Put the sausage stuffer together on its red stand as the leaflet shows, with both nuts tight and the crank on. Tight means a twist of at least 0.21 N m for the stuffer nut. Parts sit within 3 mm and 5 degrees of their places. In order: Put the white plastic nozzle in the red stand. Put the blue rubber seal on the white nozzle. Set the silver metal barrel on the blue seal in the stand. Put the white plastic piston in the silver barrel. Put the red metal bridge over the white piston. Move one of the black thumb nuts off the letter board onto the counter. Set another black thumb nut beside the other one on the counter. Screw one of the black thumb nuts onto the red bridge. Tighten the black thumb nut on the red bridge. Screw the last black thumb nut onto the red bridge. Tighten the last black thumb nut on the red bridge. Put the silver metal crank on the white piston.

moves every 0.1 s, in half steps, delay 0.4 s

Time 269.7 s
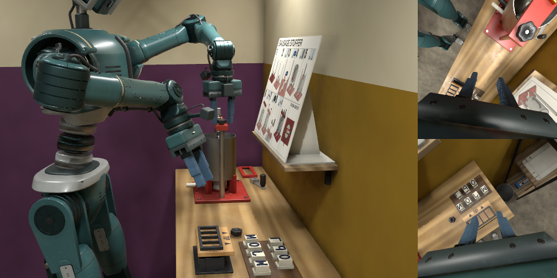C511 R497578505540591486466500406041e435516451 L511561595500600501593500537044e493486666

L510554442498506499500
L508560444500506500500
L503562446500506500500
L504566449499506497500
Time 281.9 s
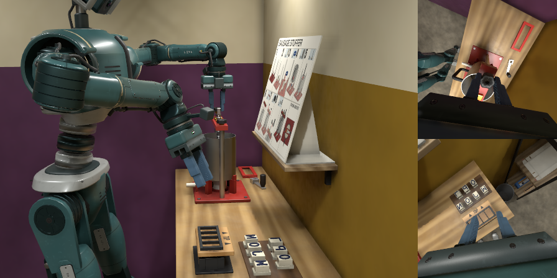C511 R497578505540591486466500406041e435516451 L509560673500600501598500520027e446508713

L499506496
L497506497
hold
L496506501
L495506503
L494506504
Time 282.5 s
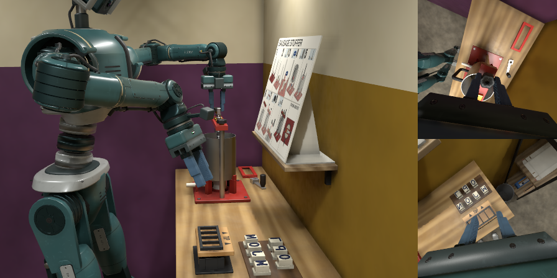C511 R497578505540591486466500406041e435516451 L509560673500600502598499520027e446508713

L494506506499500502500
L498508508
hold
L503506503
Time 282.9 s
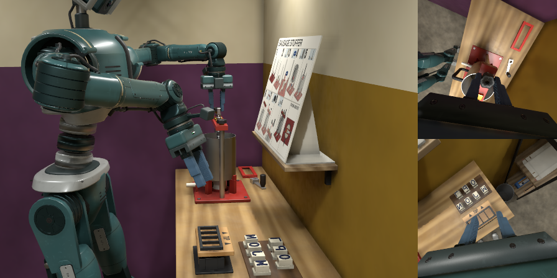C511 R497578505540591486466500406041e435516451 L509560673501600501598499520027e445508714

L499504504
L497504501
L497504501500500500500
L499506502
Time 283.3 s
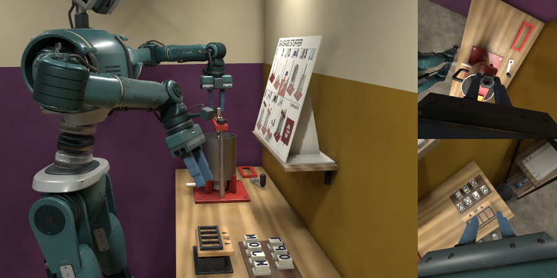C511 R497578505540591486466500406041e435516451 L509561673500600501598499519027e445508714

L500506500
L500506500500500500500
L500506500
L500506500
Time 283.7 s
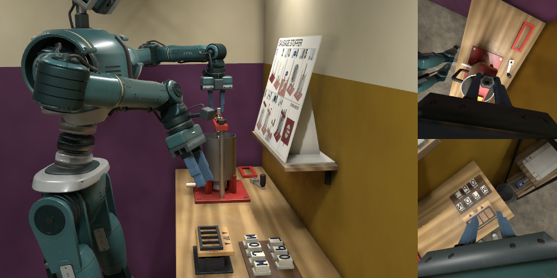C511 R497578505540591486466500406041e435516451 L509562673500600501598499519027e445509714

L500506500
L499506502
hold
L500508500
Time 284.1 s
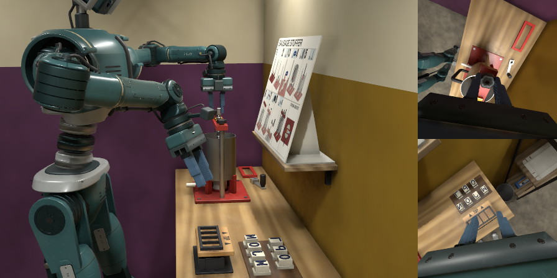C511 R497578505540591486466500406041e435516451 L509563673500600500598500519027e445509714

hold
hold
L499506502499500502500
hold
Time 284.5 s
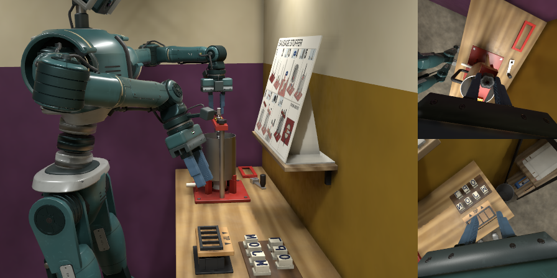C511 R497578505540591486466500406041e435516451 L509563673500600500598500519027e445509714

hold
L502500501500500500500
hold
hold
hold
hold
L500500500500500500506
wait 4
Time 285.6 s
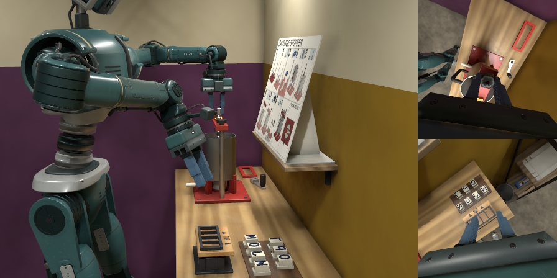C511 R497578505540591486466500406041e435516451 L509563673500600500598500519027e445509714

L502500501
L502500501500500500506
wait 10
L502500501500506500500
L502500501500518500500
L502500501500528500500
L502500501500530500500
L502500501500530500500
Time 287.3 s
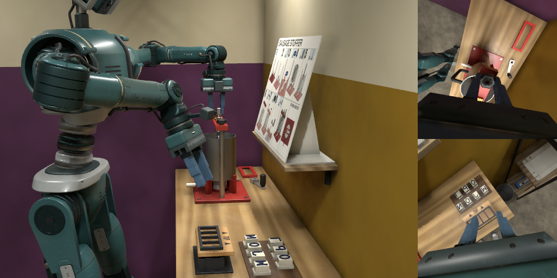C511 R497578505540591486466500406041e435516451 L509563673500600500598500519028e445509714

L502500501500532500500
L502500501500532500500
L500500500500530500500
L500500500500530500500
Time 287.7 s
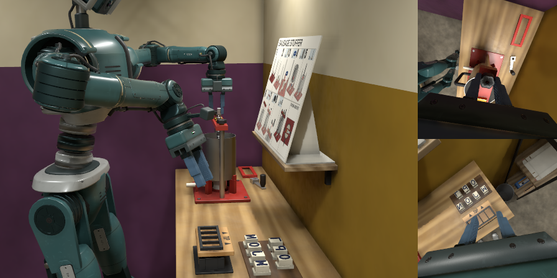C511 R497578505540591486466500406041e435516451 L509563673500600500600500502028e445509714

L500500500500532500500
L502500501500532500500
L502500501500530500500
L502500501500530500500
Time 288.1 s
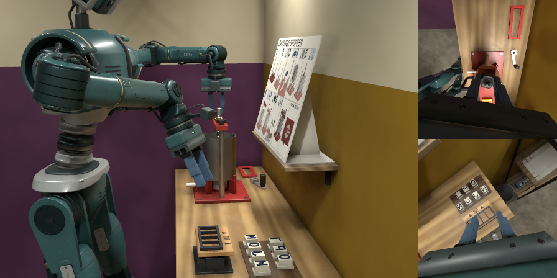C511 R497578505540591486466500406041e435516451 L509563673500600500598500479028e445509714

L500500500500530500500
L500500500500530500500
L500500500500530500500
L502500501500530500500
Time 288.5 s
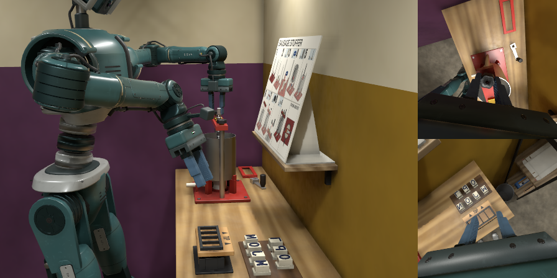C511 R497578505540591486466500406041e435516451 L509563673500600500589500454028e446509714

L502500501500532500500
L502500501501524498500
L502500501500512500500
hold
